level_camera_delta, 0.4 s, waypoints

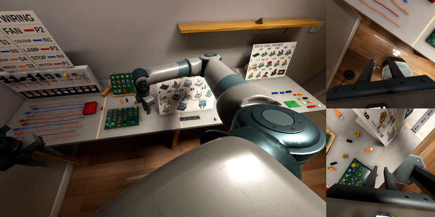R -102 575 398, -1 100 1, 62 1 -79, 25. L -541 569 110, 0 100 0, 66 0 75, 50. Base. Head -33 54. Camera 696, 0 81 59, 100 0 0

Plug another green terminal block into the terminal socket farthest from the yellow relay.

R638498500499474499499 L500500500500500500500 B500500500
